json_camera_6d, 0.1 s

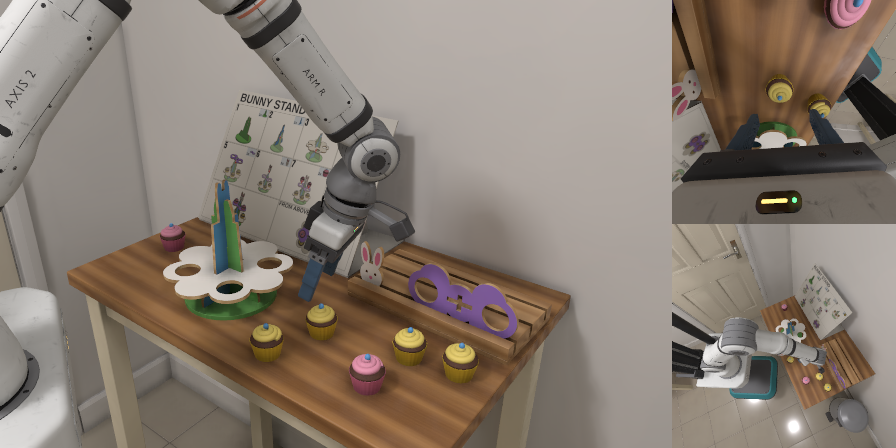R -26 82 891, -31 81 50, -39 38 -84, 73. Base. Camera 553, 0 -91 -42
{"arm": {"position": [-0.026, 0.082, 0.891], "rotation": [0.870, 0.452, -0.196, -0.386, 0.377, -0.842], "gripper": 0.073}, "base": [0.000, 0.000, 0.000]}

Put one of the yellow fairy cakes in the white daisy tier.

{"arm": {"position": [-0.022, 0.095, 0.900], "rotation": [0.863, 0.465, -0.196, -0.398, 0.389, -0.831], "gripper": 0.072}, "base": [0.000, 0.000, 0.001]}
